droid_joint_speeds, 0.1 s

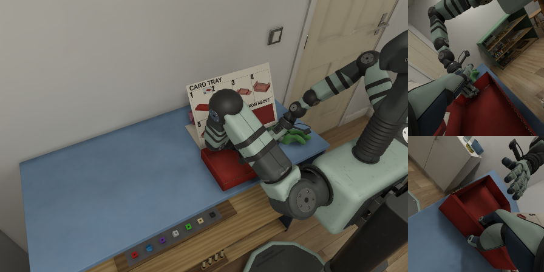R joints 120 27 36 116 6 -12 -91, 408 -49 22, 0 0 -100, 4 100 0, 3, tips 13 32 104, 18 48 105, 4 47 104, -11 48 102. L joints 135 16 -2 123 -45 -22 -83, 366 78 85, -12 -28 -95, -6 96 -28, 25, tips 49 -86 62, 22 -120 81, 4 -127 87, -15 -121 83. Torso joints 740. Base. Camera -156 608 911, 62 -34 -71, -48 -88 0

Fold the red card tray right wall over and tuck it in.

[-0.01, 0.00, 0.00, -0.01, 0.00, -0.01, 0.00, 1.00, -0.002, -0.012, 0.008, 0.000, 0.000, 0.000, -0.001, 0.011, 0.010, 0.000, 0.000, 0.000, -0.51, -0.05, 0.35, -0.24, -0.13, -0.12, 0.13, 0.69, 0.000, 0.000, 0.000, 0.000, 0.000, 0.000, 0.000, 0.000, 0.000, 0.000, 0.000, 0.000, 0.000, 0.000, 0.000, 0.00]
